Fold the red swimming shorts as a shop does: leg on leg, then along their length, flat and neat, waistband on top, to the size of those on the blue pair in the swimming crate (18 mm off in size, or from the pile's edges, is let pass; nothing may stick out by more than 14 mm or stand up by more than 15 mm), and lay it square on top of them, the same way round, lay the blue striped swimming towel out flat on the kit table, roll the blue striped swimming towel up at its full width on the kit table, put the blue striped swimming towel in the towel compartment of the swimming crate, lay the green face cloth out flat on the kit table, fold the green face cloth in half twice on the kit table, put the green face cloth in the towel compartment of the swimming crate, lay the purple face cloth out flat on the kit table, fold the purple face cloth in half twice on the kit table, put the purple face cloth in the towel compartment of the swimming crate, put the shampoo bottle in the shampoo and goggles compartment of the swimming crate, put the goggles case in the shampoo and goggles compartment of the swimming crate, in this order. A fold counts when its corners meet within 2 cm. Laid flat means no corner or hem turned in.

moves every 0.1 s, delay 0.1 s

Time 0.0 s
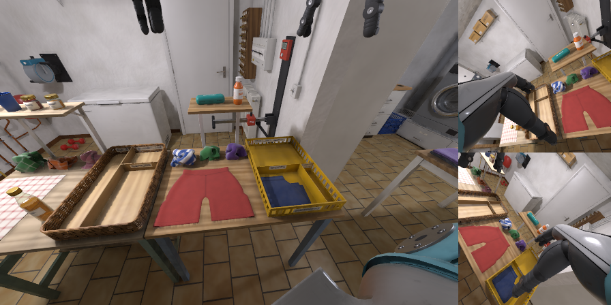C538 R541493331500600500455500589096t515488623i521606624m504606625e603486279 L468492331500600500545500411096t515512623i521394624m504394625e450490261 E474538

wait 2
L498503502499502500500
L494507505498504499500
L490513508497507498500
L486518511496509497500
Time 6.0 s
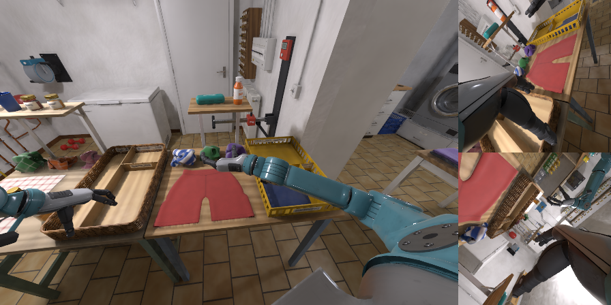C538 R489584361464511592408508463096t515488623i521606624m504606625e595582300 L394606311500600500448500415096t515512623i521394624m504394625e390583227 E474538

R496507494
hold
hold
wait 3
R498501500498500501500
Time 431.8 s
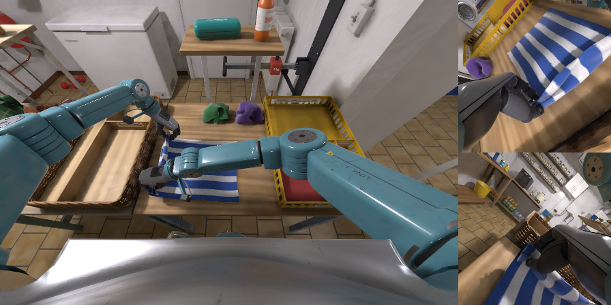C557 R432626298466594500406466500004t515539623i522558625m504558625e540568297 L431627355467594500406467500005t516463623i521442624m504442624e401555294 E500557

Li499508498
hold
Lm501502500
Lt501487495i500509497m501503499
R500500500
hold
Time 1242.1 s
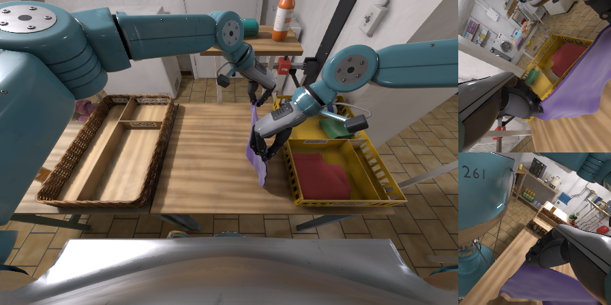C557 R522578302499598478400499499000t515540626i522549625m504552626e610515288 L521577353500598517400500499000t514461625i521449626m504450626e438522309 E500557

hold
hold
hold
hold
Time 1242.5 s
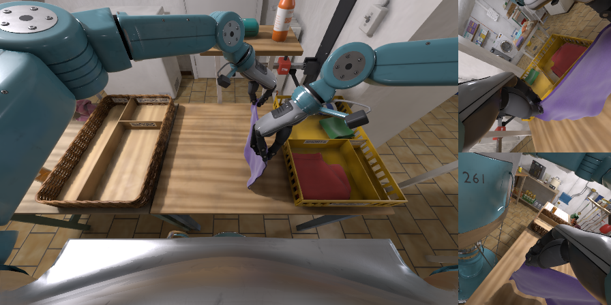C557 R522577302500597476400499499000t515540626i522549625m504551626e610516289 L522577353500598517400500499000t514461625i521449626m504450626e438522309 E500557

hold
hold
hold
hold
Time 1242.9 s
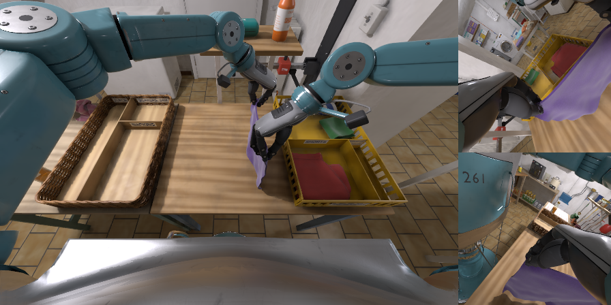C557 R522577302500597476400499499000t515540626i522549625m504551626e610516289 L522577353500598517400500499000t514461625i521449626m504450626e438522309 E500557

hold
hold
hold
hold
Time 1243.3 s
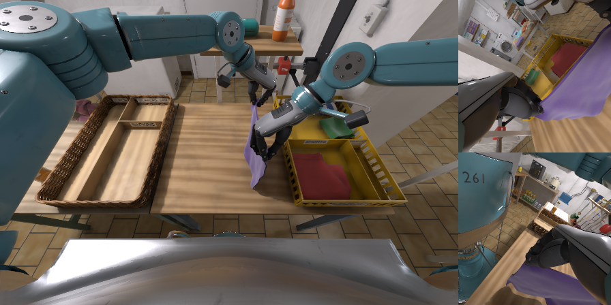C557 R522577302500597476400499499000t515540626i522549625m504551626e610516289 L521577353500598517400500499000t514461625i521449626m504450626e438522309 E500557

hold
hold
hold
hold
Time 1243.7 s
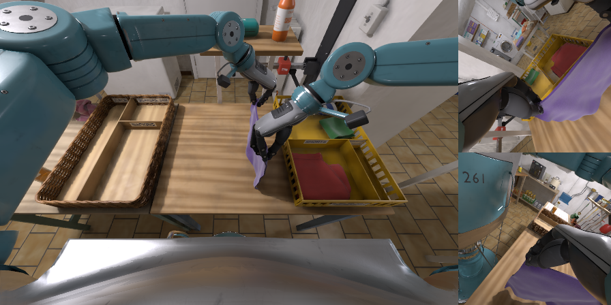C557 R522577302500597476400499499000t515540626i522549625m504551626e610516289 L521577353500598517400500499000t514461625i521449626m504450626e438522309 E500557

hold
hold
hold
hold
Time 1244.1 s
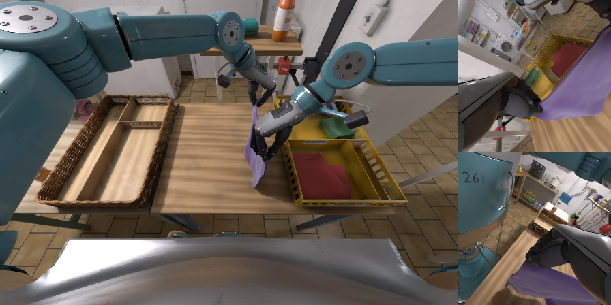C557 R522577302500597476400499499000t515540626i522549625m504551626e610516289 L521577353500598517400500499000t514461625i521449626m504450626e438522309 E500557

hold
hold
hold
hold
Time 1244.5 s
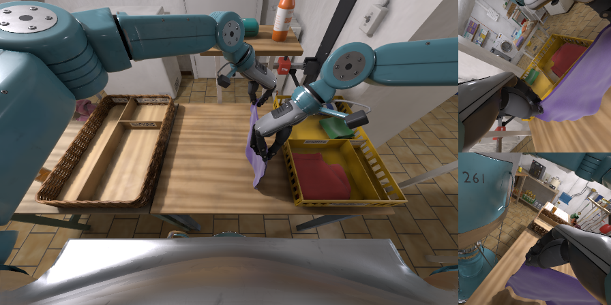C557 R522577302500597476400499499000t515540626i522549625m504551626e610516289 L521577353500598517400500499000t514461625i521449626m504450626e438522309 E500557

hold
hold
hold
hold
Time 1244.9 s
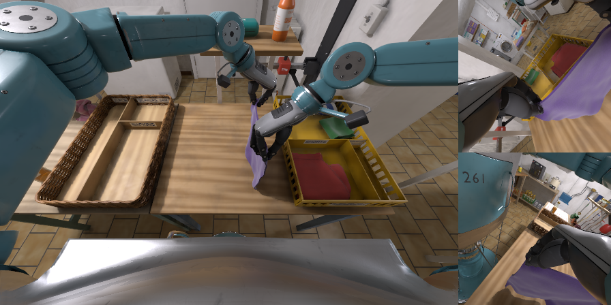C557 R522577302500597476400499499000t515540626i522549625m504551626e610516289 L521577353500598517400500499000t514461625i521449626m504450626e438522309 E500557

hold
hold
hold
hold
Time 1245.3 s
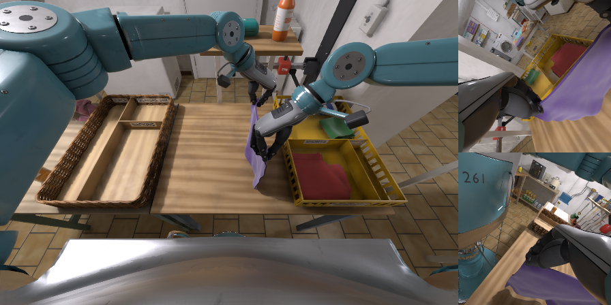C557 R522577302500597476400499499000t515540626i522549625m504551626e610516289 L521577353500598517400500499000t514461625i521449626m504450626e438522309 E500557

hold
hold
hold
hold
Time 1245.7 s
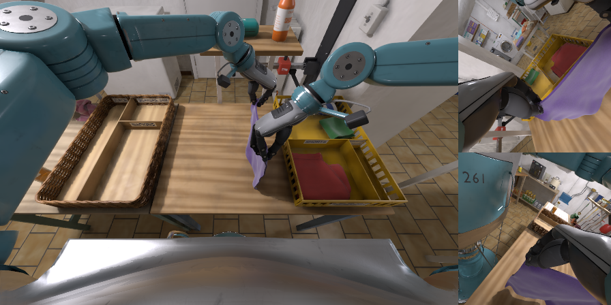C557 R522577302500597476400499499000t515540626i522549625m504551626e610516289 L521577353500598517400500499000t514461625i521449626m504450626e438522309 E500557

hold
hold
hold
hold
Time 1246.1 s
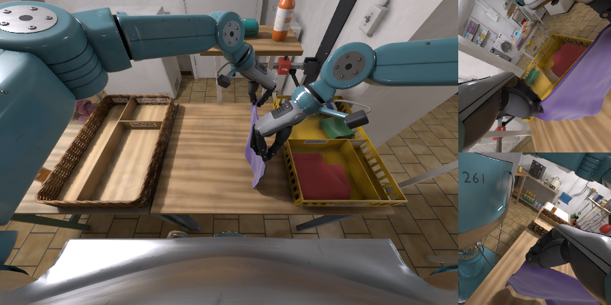C557 R522577302500597476400499499000t515540626i522549625m504551626e610516289 L521577353500598517400500499000t514461625i521449626m504450626e438522309 E500557

hold
hold
hold
hold
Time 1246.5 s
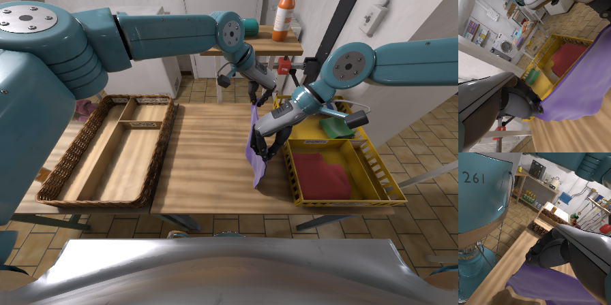C557 R522577302500597476400499499000t515540626i522549625m504551626e610516289 L521577353500598517400500499000t514461625i521449626m504450626e438522309 E500557

hold
hold
R508501500 L508501500
R515502500 L515502500
R515503500 L515504500
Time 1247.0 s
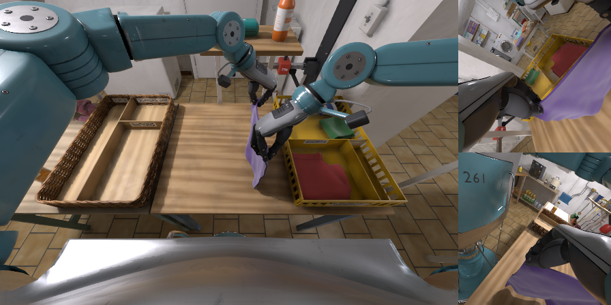C557 R523578302500597476400500499000t515540626i522549625m504551626e611516288 L523577353500598517400500499000t514461625i521449626m504450626e439522309 E500557

R509504500 L509505500
R500506499500500498500 L500506500500500498500
R493508499501499496500 L493507500499501497500
R487509500502499495500 L488508501498501496500
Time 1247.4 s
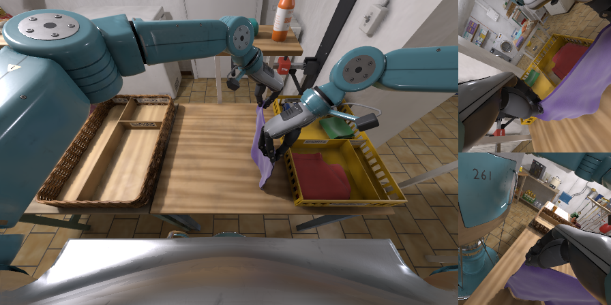C557 R527580302501597476400501499000t515540626i522549625m504551626e612517287 L526580353501599517400501499000t514461625i521449626m504450626e441525309 E500557

R484510500502499496500e483491514 L485510501498500496500
R483510499502499496500 L484511501499500497500
R483510499502499497500 L484512500499501497500e483507500
R482511500501499497500 L483512500499501497500
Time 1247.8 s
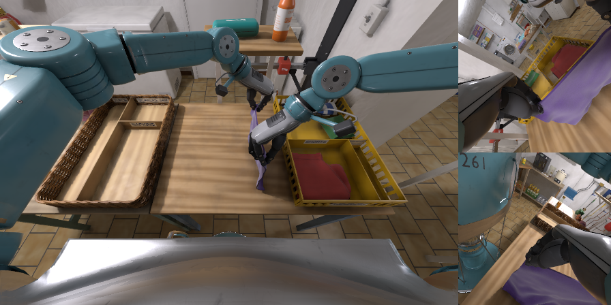C557 R521583302507597478400507498000t515540626i522549625m504552626e606514292 L521583353506599515400506500000t514461625i521449626m504450626e436528309 E500557

R481512500501500497500 L481512501499500497500
R480513500501500496500 L481512501499500497500
R480513499501499496500 L480514500499501497500
R480514499501499497500e474496513 L480515500499501497500
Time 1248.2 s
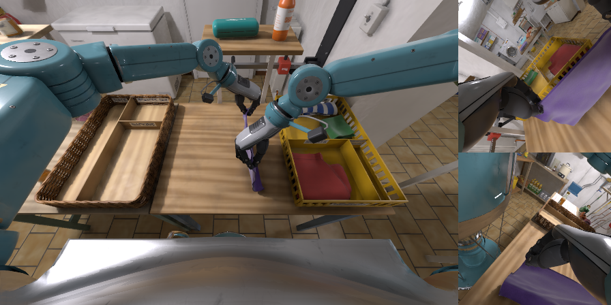C557 R513588302512597480401512497000t516540626i522549625m504552626e596513298 L514588353510598514401510500000t514461625i521449626m504450626e428532308 E500557

R480515500502500497500 L480515501499500497500
R479517500502500497500 L480516500499500497500
R479519500501499497500 L479519500
R479520500501499497500 L479521501499501498500
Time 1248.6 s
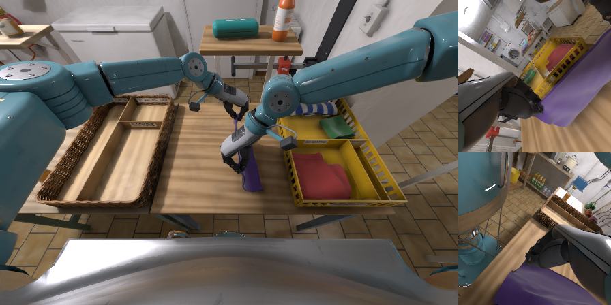C557 R505595302518597482402517497000t516540626i523549625m504552626e584513304 L505595353515598513401515501000t514461625i521449626m504450626e420539306 E500557

R479521499502499497500 L479521501499501497500
R479522499502499497500 L479523500499500497500e486517492
R478523500501500497500e473518508 L479523500500500497500e487516492
R478523500501500496500e477528507 L479524501499500497500e489517491
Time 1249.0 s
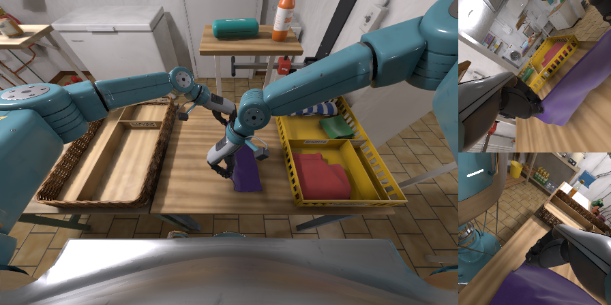C557 R496604302522596484403522495000t516540626i523549625m504552626e571517308 L496604353519598511402519501000t514461625i521449626m504450626e414546303 E500557

R478523499502500497500e480533505 L479524501499500497500
R479523499502499497500e478530503 L479524501499500497500
R479524499502499497500 L479524500499501497500
R479524500502500496500 L479525500499501497500
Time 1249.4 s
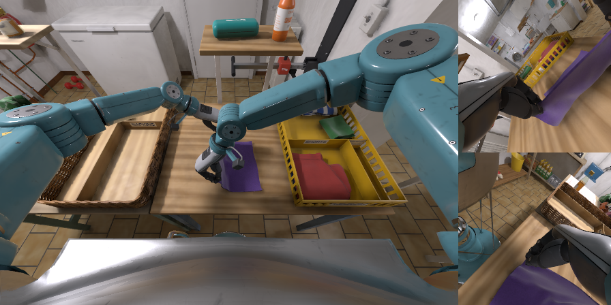C557 R487614301528595485404527495000t516540626i523550625m504552626e561529310 L488614353523597510403523501000t514461625i521449626m504450626e410554299 E500557

R479524500502500496500e472521497 L479525500499500497500
R479523499502499497500e476527496 L480524500499500497500
R480522499502499497500e478528494 L481522501499500497500
R480521499e479527493 L482521501
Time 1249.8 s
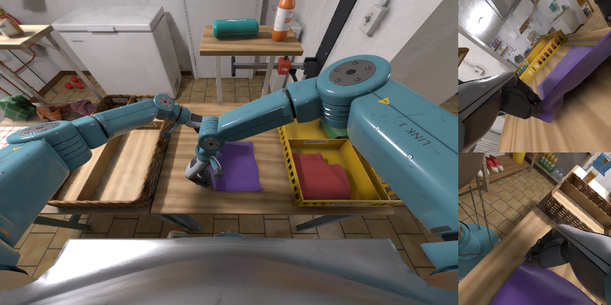C557 R478624301533594488406533495000t516540626i523550625m504552626e549539309 L479624353528596509404528502000t514461625i521449626m504450626e408562296 E500557

R480519499502500499500e481526491 L482519501499500499500
R483516499503500499500e484524491 L484517501499500499500
R487512499503500499500e488519492 L488512501499500499500
R493507500e494511495 L493507500
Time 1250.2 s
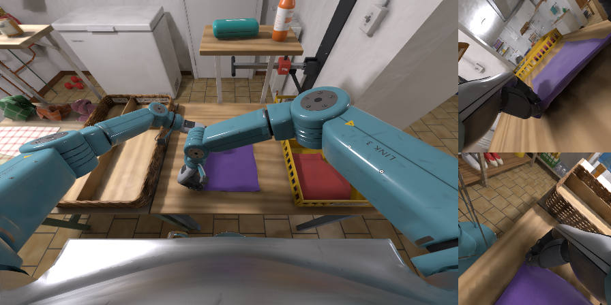C557 R470632301536593490407536496000t516540626i523550625m504552626e541550305 L472633353530595507405530501000t514461625i521449626m504450626e410566294 E500557

Re498504498 L498502501
hold
hold
L500500500
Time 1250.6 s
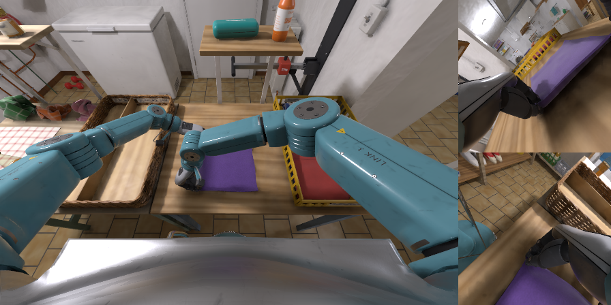C557 R469634301536593491407536496000t516540626i523550625m504552626e540553304 L470635354531595506405531501000t514461625i521449626m504450626e411567294 E500557

hold
Rt501517494 Lt503481493
R501500499t501512496i498494498m500497498 L500501501499500500500t503486495i499507497m500504497
R502500498500500501500t500506497i498499499m500499499e506505500 L500502502t502492498i499503498m500500498
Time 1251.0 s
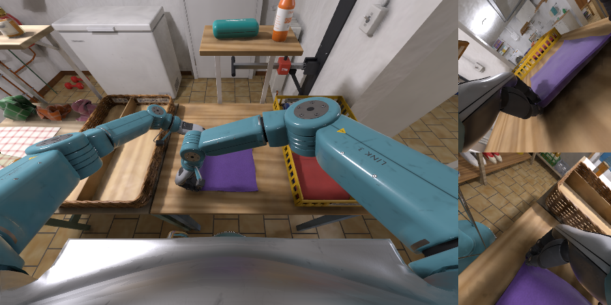C557 R469634301536593492407536496000t516540626i523550625m504552626e540553304 L470635354531595507405531501000t514461625i521449626m504450626e411567294 E500557

R502500498500500502500t500496499i499510501m500506500e508509500 L500501502t501503499i500494499m500492499
R501501499500500502500t500502499i499503500m500501500e508509499 L499501502t502499499i500499499m501498499
R500501499500500502500t502498498i500510499m500506499e506508499 L498500501t501506500i500495499m501493499
R498500499500500503500t502501499i500506499m500500499e506508498 L497500501500500501500t501504500m500497500
